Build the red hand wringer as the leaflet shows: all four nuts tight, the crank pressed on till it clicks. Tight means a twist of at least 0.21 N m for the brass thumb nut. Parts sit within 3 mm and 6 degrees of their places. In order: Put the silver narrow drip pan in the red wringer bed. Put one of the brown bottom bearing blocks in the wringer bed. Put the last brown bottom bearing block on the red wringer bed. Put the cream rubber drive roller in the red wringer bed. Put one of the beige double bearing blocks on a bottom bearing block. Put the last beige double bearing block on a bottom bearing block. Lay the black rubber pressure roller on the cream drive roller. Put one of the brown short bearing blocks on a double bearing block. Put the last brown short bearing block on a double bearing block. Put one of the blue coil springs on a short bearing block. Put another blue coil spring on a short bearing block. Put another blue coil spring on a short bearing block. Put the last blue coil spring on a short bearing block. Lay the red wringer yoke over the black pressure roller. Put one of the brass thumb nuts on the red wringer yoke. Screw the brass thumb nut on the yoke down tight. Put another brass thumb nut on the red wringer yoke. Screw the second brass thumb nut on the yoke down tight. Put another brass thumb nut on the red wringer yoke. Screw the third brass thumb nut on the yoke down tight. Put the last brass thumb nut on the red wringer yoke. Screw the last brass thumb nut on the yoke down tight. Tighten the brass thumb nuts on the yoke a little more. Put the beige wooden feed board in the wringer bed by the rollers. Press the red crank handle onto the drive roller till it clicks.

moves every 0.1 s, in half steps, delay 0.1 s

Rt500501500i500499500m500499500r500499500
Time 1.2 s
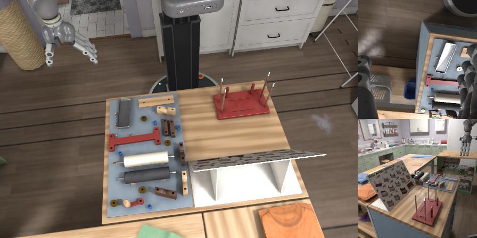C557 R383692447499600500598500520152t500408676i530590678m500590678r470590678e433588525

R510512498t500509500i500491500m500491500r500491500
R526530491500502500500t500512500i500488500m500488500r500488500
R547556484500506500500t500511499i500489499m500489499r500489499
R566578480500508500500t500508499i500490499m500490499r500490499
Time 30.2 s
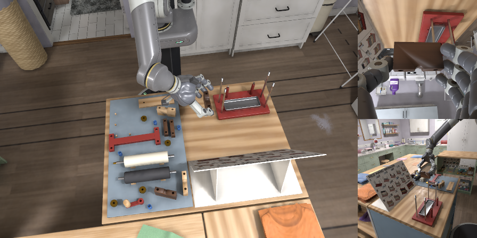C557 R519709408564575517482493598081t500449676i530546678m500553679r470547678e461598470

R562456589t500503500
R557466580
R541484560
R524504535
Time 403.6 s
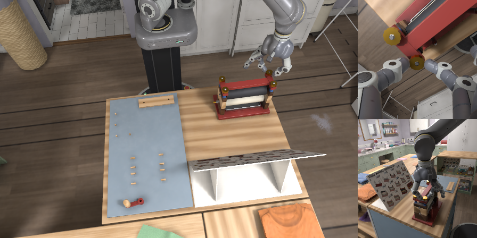C557 R585713446500600499418501557025t500474676i530594676m500523678r470595676e512600496

Ri500504498r500504498
Ri500516492m500502500r500515492
R500500500500476500500t500499500i500520489m500502500r500520488
R500500500500432500500i500516490r500519488
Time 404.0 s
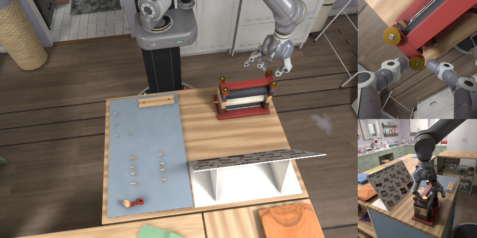C557 R585714446500600499418501557031t500471676i530600673m500525677r470601673e512600496

R499498498500404500500i500514490r500513490
R499498498500398500500i500510492r500509493
R497500499500398500500i500507494r500506495
R499500498500400500500i500504497
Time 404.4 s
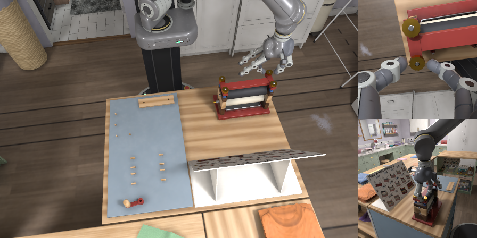C557 R585713446501600499400501496033t500471676i530621660m500527677r470621660e510600492

R500500500500400500500
R500500500500400500500r500501499
R500500500501400502500
R500500500501400502500
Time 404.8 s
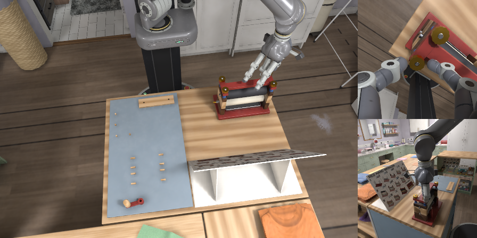C557 R585714445501600500432500427033t500471676i530625657m500527677r470624657e508600488

R500500500502400499500
R500498500502400499500
R500498500500400500500
R500500500500400500500
